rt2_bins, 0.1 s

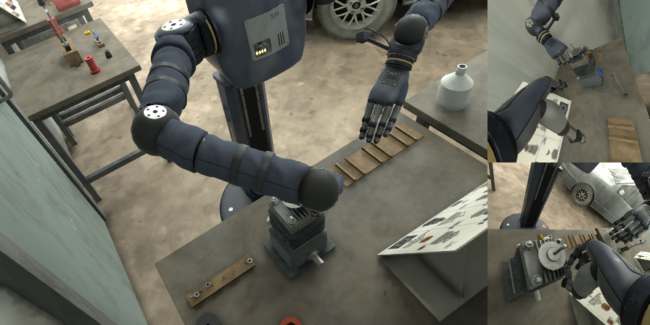R 522 -164 203, 1 0 -100, -71 71 -1, 2, tips 17 35 106, 19 58 108, 7 45 69, -10 42 62, -22 41 56. L 440 76 248, 3 -19 -98, -47 87 -18, 96, tips 15 14 122, 21 -109 123, 4 -109 124, -13 -109 121, -28 -107 100. Base. Camera 896 -456 894, -63 25 -74, 52 84 -16

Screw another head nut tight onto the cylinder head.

0 128 128 128 128 128 128 236 128 128 128 128 128 128 128 128 128 128 128 128 128 128 128 128 128 128 128 128 128 0 128 128 128 128 128 128 128 128 128 128 128 128 128 128 128 128 128 128
